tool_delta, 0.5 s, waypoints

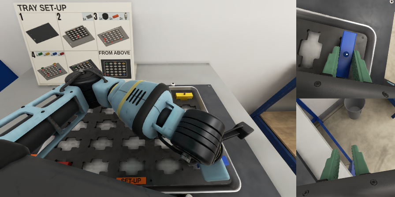R 547 293 128, 22 87 44, 90 -1 -43, 24. L 190 363 86, 51 86 1, 3 0 -100, 25. Base. Camera 433, 0 73 68, 100 0 0

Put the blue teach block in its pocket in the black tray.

R500500500 L492499503500500500493 B500500500
